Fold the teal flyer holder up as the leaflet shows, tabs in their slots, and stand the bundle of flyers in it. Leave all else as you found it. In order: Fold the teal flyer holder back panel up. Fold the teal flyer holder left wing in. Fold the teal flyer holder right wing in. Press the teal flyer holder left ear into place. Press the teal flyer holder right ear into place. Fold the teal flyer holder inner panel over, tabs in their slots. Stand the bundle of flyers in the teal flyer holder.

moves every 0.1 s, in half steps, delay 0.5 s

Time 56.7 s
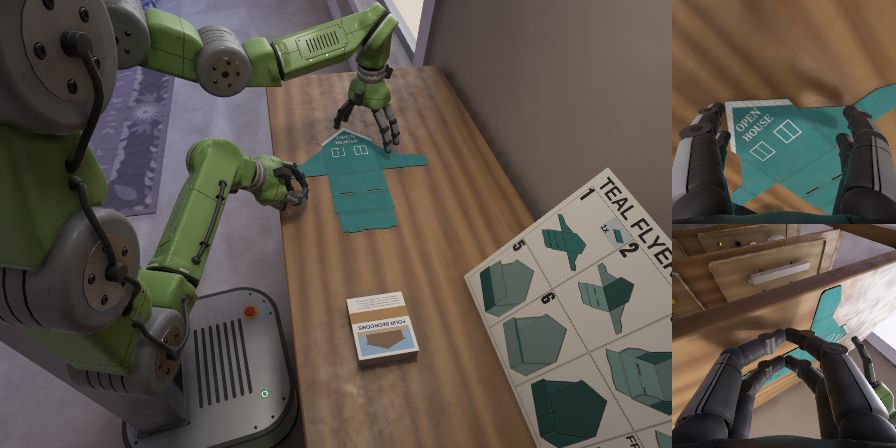C550 R479655400543578547488454588000t518496646i518507647m482506647r482495647e442610292 L519654448498600502581503441126t518574647i518426647m482426647r482574647e448593417

L503506492
R499498497 L501502496
L499500497
hold
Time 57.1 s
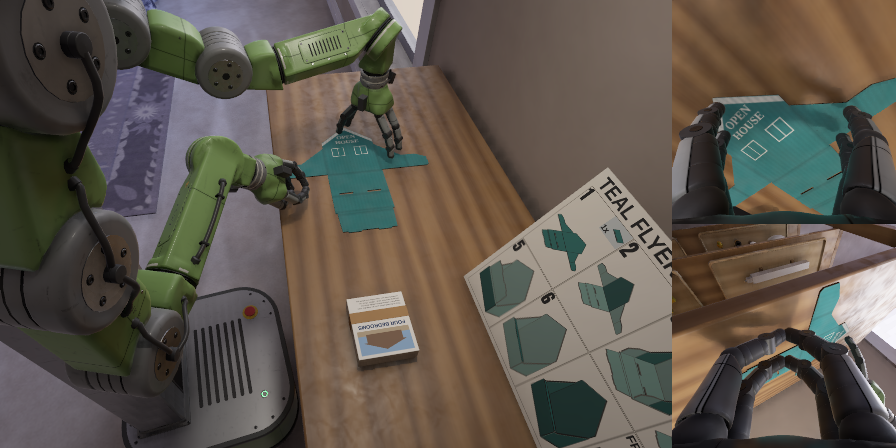C550 R479654399543578546488454588000t518496646i518507647m482506647r482495647e442610292 L521655445498600502581503441126t518574647i518426647m482426647r482574647e449594416

hold
hold
hold
R498500499
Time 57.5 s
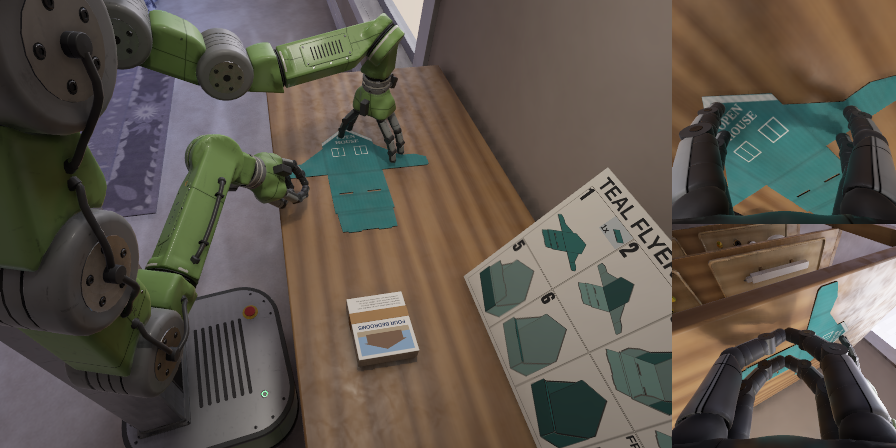C550 R479653399543578547488454588000t518496646i518507647m482506647r482495647e442610292 L521657443498600502581503441126t518574647i518426647m482426647r482574647e449594416

R496500501
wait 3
L498504499
L498510499
L500514500
L501514498
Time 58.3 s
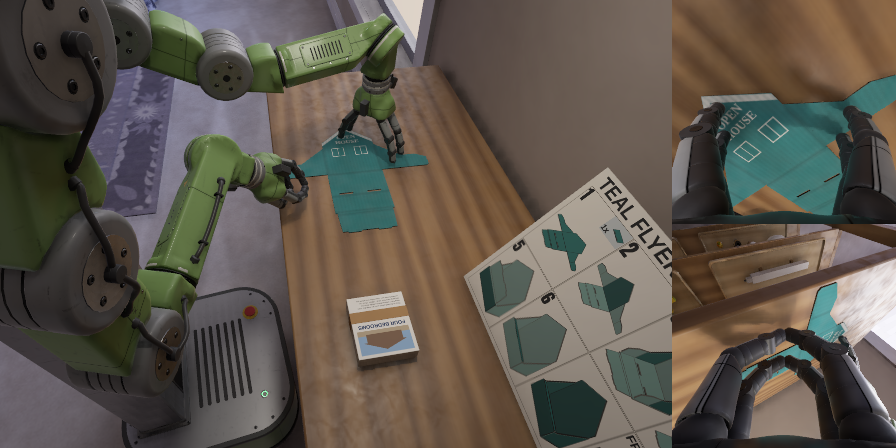C550 R479654399543578546488454588000t518496646i518507647m482506647r482495647e442610292 L521657443498600502581503441126t518574647i518426647m482426647r482574647e449594416

L499510497
L496510499i500501500
L496508499i500502500
L498506499
L496506499t500499500m500502501
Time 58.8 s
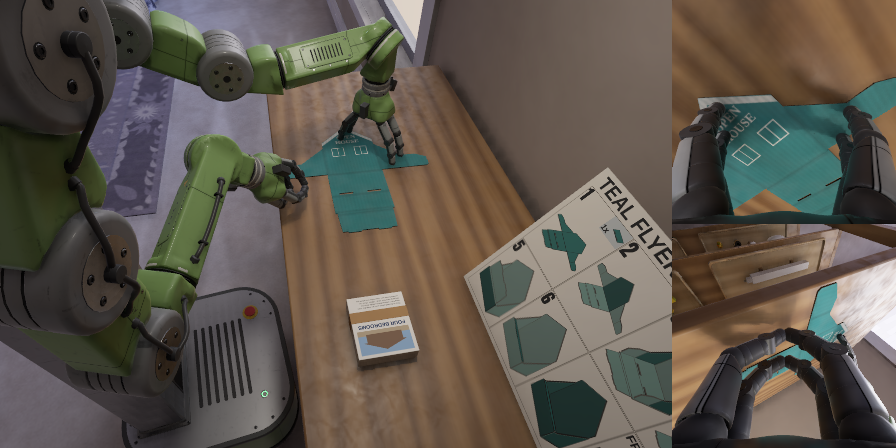C550 R479654399543578547488454588000t518496646i518507647m482506647r482495647e442610292 L522659443498600502581503441126t518574647i518425647m482426646r482574647e449595416

L490506499
L486506497i500503501
L480506496
L475506494
